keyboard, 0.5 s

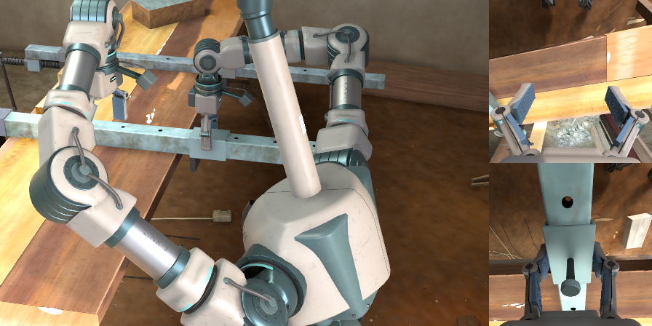R -77 986 1726, 0 100 0, -18 0 -98, 55. L -244 718 1278, 0 100 0, -40 0 -92, 96. Base. Camera 1825, 0 52 85, 100 -1 0

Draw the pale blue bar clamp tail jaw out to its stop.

R> d15 s3 x6
